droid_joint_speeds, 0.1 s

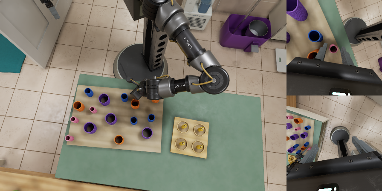R joints 134 -9 -108 86 -67 46 -172, 452 59 428, 0 0 -100, 0 -100 0, 110. L joints 96 104 -130 130 -48 -5 -138, 238 441 87, 16 -36 -92, -91 -41 0, 44. Torso joints 875. Camera 363 748 1101, -14 -25 -96, -91 41 3

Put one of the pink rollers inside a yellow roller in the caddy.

[0.04, 0.01, 0.02, 0.00, -0.02, 0.04, 0.00, 0.00, -0.67, -0.30, 0.04, -0.16, 0.69, -0.07, -0.13, 0.60, -0.019]
